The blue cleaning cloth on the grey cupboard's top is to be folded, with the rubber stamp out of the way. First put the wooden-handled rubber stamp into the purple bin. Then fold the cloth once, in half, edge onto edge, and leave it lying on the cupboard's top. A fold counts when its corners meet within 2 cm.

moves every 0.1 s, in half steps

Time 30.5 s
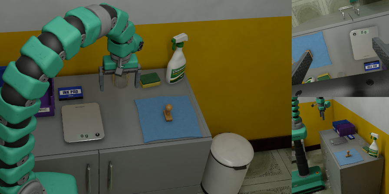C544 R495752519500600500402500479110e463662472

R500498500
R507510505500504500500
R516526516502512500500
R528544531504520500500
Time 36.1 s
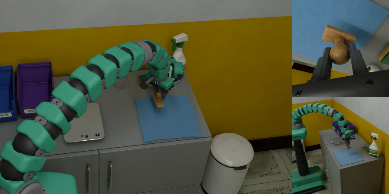C544 R538819581512598515421500561030e495725528

R389472511498476502500
R387478511498478502500
R385478514496478502500
R385478514498476502500
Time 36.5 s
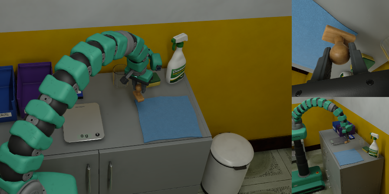C544 R515813583509598516412501547030e480714530

R387476513498476502500
R386480509498478502500
R387478513498478502500
R385478514498476502500
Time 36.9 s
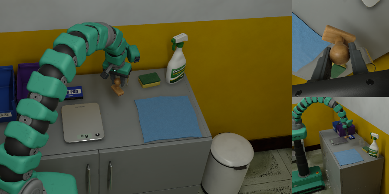C544 R489808587506598517405501530030e465707531

R385480514498476500500
R385478514500478500500
R387476513500478502500e420480505
R387476511498476502500
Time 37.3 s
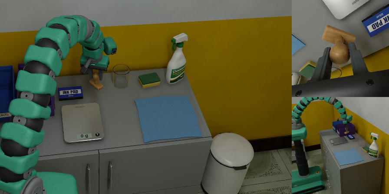C544 R466804590504598518401501514030e448702532

R387480511498476502500
R385482514500478502500
R387484511500478502500
R385486512498478502500
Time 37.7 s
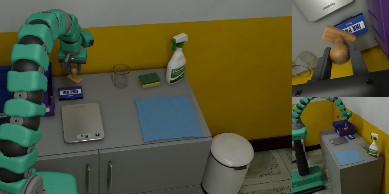C544 R442801593500598518400501498030e432699533

R385490514498480502500
R387494513500488502500
R387500511
R395504510
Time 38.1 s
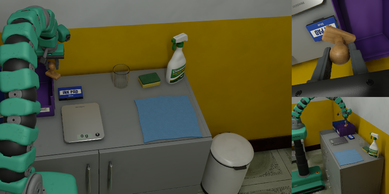C544 R418800596498598517401500489030e416700534

R405508511
R427506509
R450504504
R476500501
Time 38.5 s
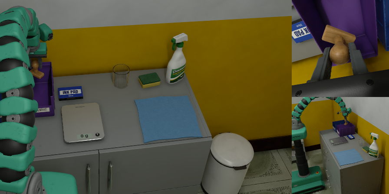C544 R402802598498598517401500489030e405702535

R492498499
hold
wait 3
R502496498
hold
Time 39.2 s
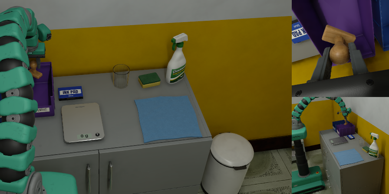C544 R401802598498598517401500489030e405703535

hold
hold
R500520498
R502546498
R502574500
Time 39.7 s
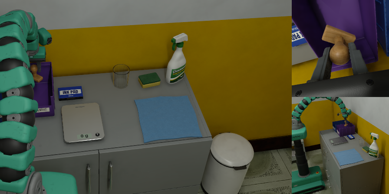C544 R401809598498599517401500489030e405706537

R500586500
R498592500
R500590498
R500572500
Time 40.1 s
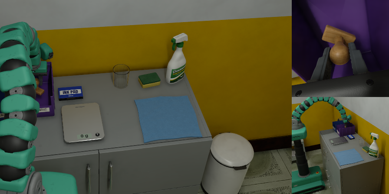C544 R401828598498599517401500489030e405719542

R500556500
R500542500
R502532502
R500514500
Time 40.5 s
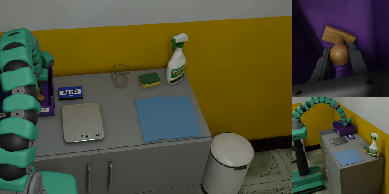C544 R401837598498599517401500489030e405727545

hold
R500498498
hold
R500498500500498500526
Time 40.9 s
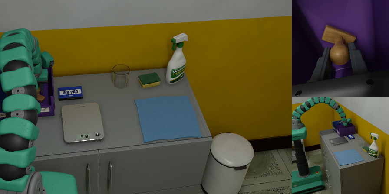C544 R401837598498598517401500489030e405727545

hold
hold
hold
R502492498
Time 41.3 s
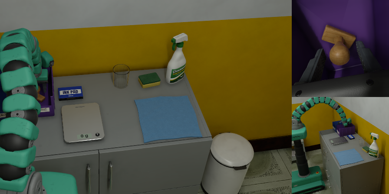C544 R401837598498598517401500488056e405727545

R502472498
R500446498
R500416498
R502400498
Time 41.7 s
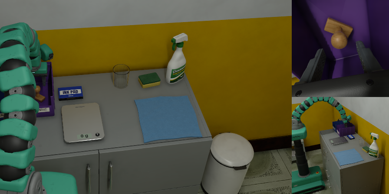C544 R401825598498598518401500488056e405719542

R515396492
R534404484498500498496
R563434470496500498500
R588466459494500499496
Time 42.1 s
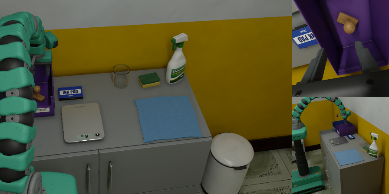C544 R408809595498598518401500488052e409705536

R603490452492502499500e562480481
R605498451494502499497
R607504449494500499500
R605508449494500499497
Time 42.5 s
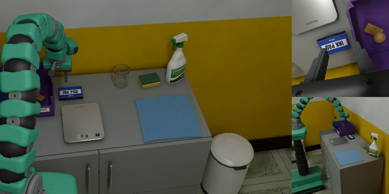C544 R432808584498599514401499488042e424700532

R603512452494500499500
R603516450494500499497
R602520446494500497500
R600524444494500497497
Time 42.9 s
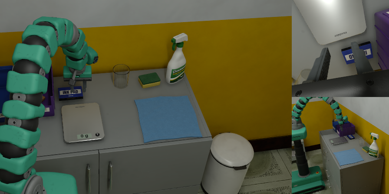C544 R453812574499599510401500489036e440700528

R598528444
R598528446494500499497
R600528446
R600528446494500499497
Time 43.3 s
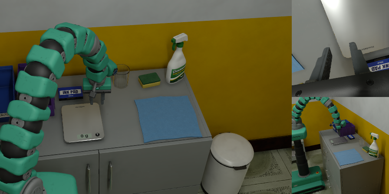C544 R474818563498600507401499489030e457703524

R598526444
R598526446496500496497
R600528446496500496500
R598528446494500497497
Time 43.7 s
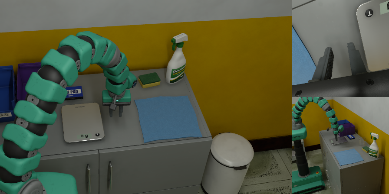C544 R494824551499600504401499488024e474708519

R599530448
R599532450496502498500
R598544460496502498500
R589556473496500498500
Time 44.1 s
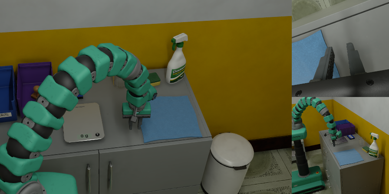C544 R514832543499600501401499489024e490715514

R570568492
R553568506500500496497
R531556510502500496497
R519540510
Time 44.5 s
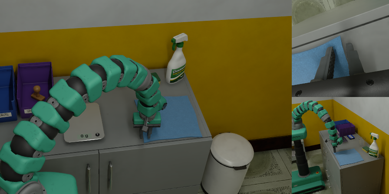C544 R524845544500600500401500489021e500729516

R508530503
R502528500
R500516498500500500500
hold
hold
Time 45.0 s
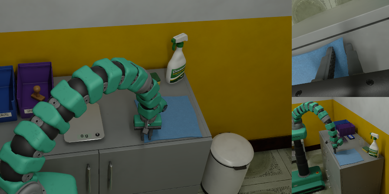C544 R525848544501600500401501489020e501732517

R498508498
R498504498498500502490
R500504498500500502490
R498504498500500502492
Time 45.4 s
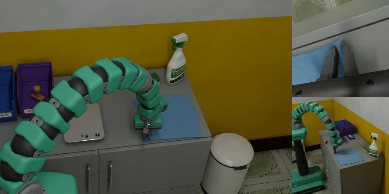C544 R525848544500600501401501489011e501732517

R498504498500500500495
R498504498498500500494
hold
hold
R498504498500500502500
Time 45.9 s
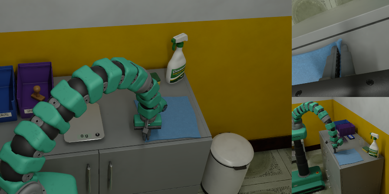C544 R525848544501600500401501489005e500732517

R498504498500500502490
hold
R498502498
R506490499500500496500
R512474499501500492500
